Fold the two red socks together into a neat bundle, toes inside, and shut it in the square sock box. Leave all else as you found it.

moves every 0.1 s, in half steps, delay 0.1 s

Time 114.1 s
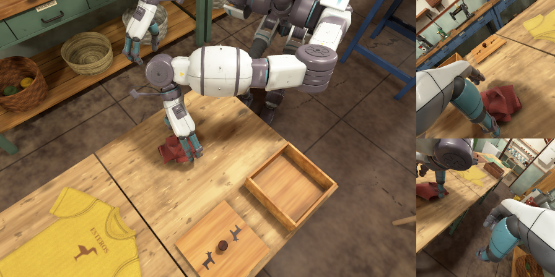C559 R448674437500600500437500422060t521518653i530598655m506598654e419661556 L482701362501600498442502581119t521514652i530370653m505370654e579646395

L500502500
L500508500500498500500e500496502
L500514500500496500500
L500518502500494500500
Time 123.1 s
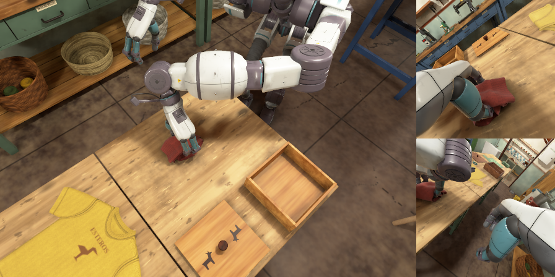C559 R448674437500600500437500422060t521518653i530598655m506598654e419660556 L482709364501600499436502577042t522472653i530410654m506409654e577647396

Lt501486497i500509498m500505499
Lt501490498i500507499m500505500
L498506500t500493499i500505500m500504500
Li500505499m500504500
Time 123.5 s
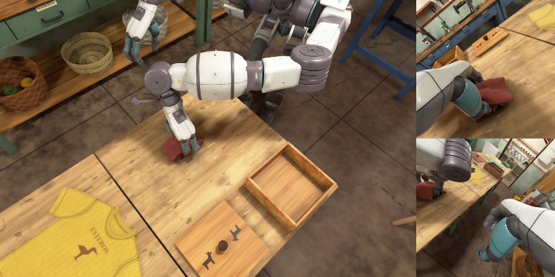C559 R448674437500600500437500422060t521518653i530598655m506598654e419660556 L482709364501600499436502577020t523458650i530419653m506415653e577647396

Lt500495499i500505499m500504500
L500506500t500495499i500505499m500504500
L500506500t500495499i500505500
Lt500495499m500503500
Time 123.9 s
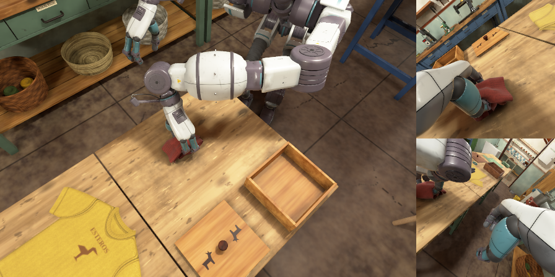C559 R448674437500600500437500422060t521518653i530598655m506598654e419660556 L482709364501600498436502577013t523454650i530423652m506419653e577647396

Lt500495499i500505499m500503500
L498508500t500495499m500504500
Lt500495499i499505499
L498506500t500494499m500503500
Li500506499m500503500
Lm500503500
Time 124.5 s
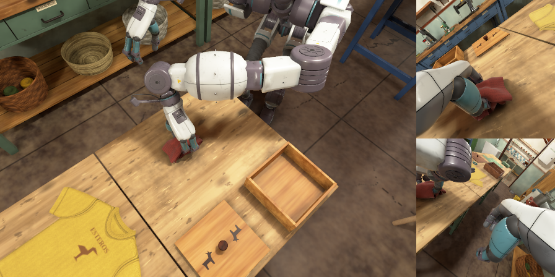C559 R448674437500600500437500422060t521518653i530598655m506598654e419660556 L482709364501600498436502577008t523453651i530425653m506423653e577647396

Lt500493498i500507499m500504500
hold
Lt500492498i500507498m500504499
Lt500491498i500507498
Lm500504499
Li500507498
